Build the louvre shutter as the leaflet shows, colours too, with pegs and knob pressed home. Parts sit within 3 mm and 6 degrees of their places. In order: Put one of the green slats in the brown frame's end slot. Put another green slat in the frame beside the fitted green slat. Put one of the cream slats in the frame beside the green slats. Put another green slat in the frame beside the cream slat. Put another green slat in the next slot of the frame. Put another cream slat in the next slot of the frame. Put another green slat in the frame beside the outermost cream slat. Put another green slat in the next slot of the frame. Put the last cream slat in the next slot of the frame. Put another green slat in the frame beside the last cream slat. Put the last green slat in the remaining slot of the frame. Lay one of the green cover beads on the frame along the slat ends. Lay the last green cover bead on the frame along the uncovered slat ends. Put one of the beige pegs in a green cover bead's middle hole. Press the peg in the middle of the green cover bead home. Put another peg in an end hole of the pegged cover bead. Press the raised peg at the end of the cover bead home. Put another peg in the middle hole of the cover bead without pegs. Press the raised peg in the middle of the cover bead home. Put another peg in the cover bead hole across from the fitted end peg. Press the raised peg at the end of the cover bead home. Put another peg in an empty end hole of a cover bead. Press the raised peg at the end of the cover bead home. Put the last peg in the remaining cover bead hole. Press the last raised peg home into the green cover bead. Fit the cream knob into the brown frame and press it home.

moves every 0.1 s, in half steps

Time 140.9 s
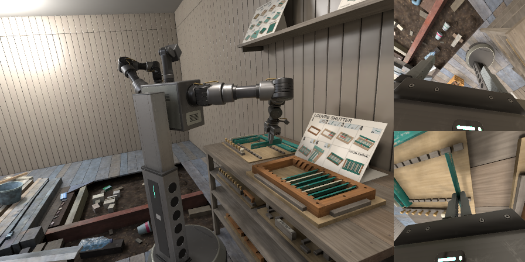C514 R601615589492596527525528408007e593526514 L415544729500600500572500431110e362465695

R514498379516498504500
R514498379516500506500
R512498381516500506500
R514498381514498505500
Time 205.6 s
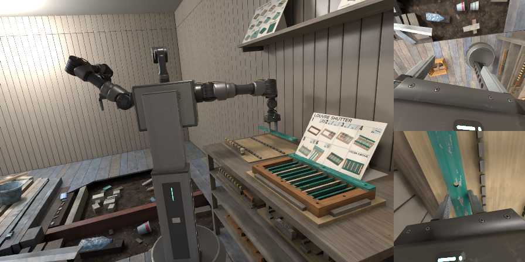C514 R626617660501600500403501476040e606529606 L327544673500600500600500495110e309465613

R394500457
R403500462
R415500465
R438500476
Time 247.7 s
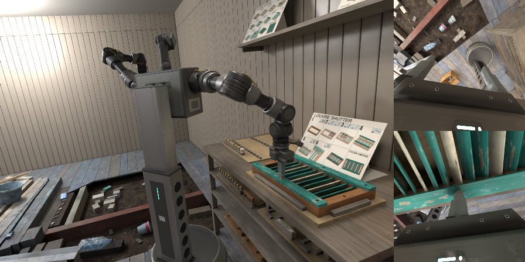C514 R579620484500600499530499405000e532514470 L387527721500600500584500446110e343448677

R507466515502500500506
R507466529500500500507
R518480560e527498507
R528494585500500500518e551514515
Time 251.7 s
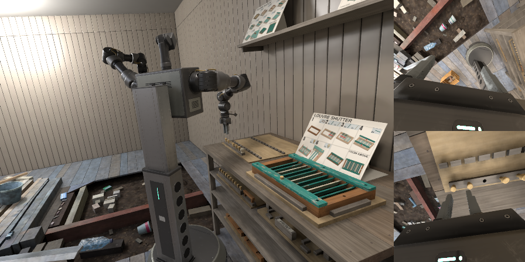C514 R543617683500600499530499405032e569519636 L388527721500600500584500446110e343447677

R494532523
R499526510
R502514502
R500510500
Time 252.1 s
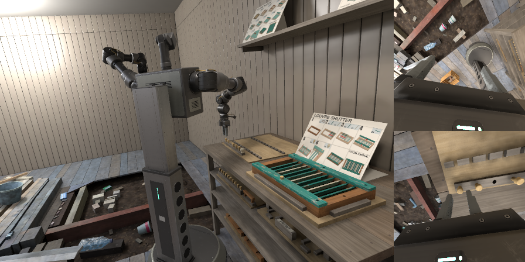C514 R542622686500600500530500405032e565523638 L388527720500600500584500446110e343447677

hold
hold
hold
hold
R500516498
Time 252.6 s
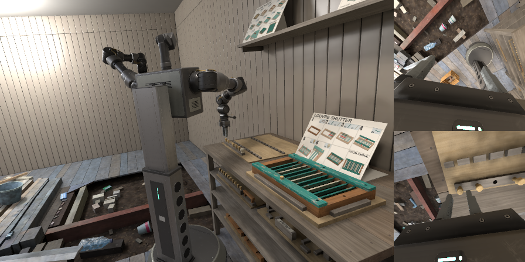C514 R542623686500600500530500405032e565523638 L388527720500600500584500446110e343448677

R500530498
R498536498
R498528500
hold
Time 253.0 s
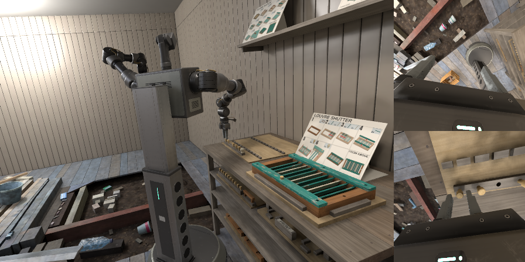C514 R541629686500600500530500405032e563527639 L388527720500600500584500446110e343448677

R500506500
hold
R502500498500500500468
hold
hold
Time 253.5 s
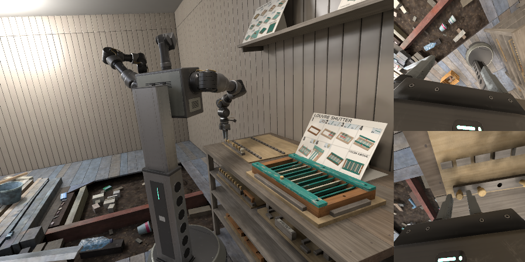C514 R542629686500600500530500405028e563528639 L388527720500600500584500446110e343448677

hold
hold
hold
R500488500
R500466500
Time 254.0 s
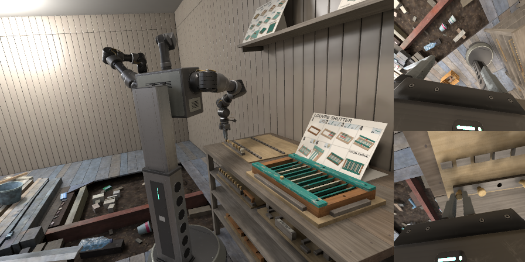C514 R542629686500600500530500405016e563528638 L388527720500600500584500446110e343448677

R500434498e518450498
R501408494e525434494
R502406476e536430480
R505424450
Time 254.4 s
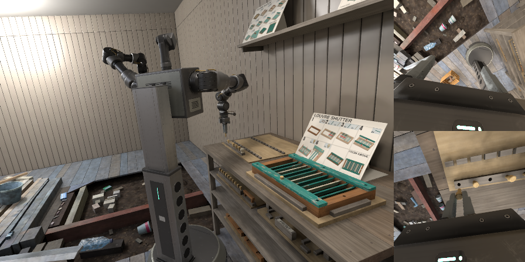C514 R542614684500600500530500405016e568517637 L388527721500600500584500446110e343448677

R510454421
R514480397
R520496381
R526500378
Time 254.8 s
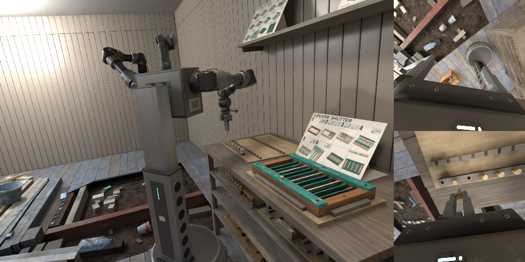C514 R544608667500600501530500405016e581513626 L388527720500600500584500446110e343448677

R536502381
R549500388e564496406
R566500398e560488400
R581500412
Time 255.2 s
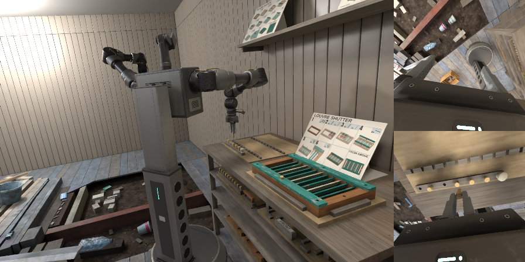C514 R553608645500600500530500405016e593512608 L388527720500600500584500446110e343447678

R587502412
R583500410
R572500401
R561500394
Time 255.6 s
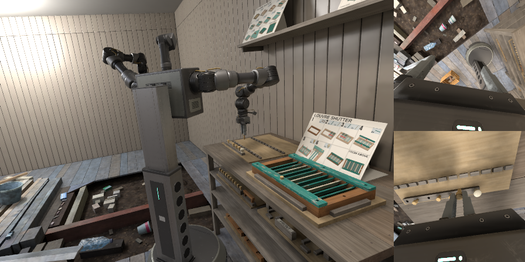C514 R570608628500600500530500405016e602511585 L388527720500600500584500446110e343448677

R549500388e519494371
R542500386
R534500383
R530502380
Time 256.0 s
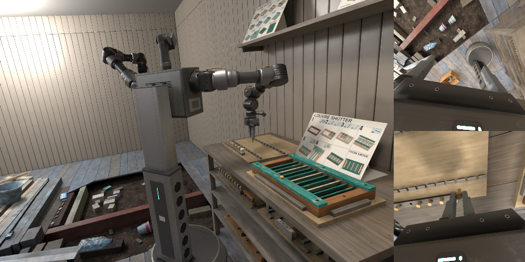C514 R577608609500600500530500405016e605511559 L388527720500600500584500446110e343447678

R522500380
R514500377
R504500376
R494500379
